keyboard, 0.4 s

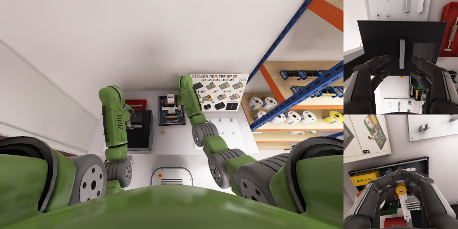R 76 722 474, 1 100 -1, -10 -1 -99, 0, tips 18 -3 145, 18 6 146, -18 17 146, -18 -16 146. L -251 630 308, 0 100 0, 0 0 100, 46, tips 18 31 147, 18 -31 147, -18 -31 146, -18 31 147. Base. Head 0 60. Camera 827, 0 87 50, 100 0 0

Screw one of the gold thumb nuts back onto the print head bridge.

R> a1 s2 e8
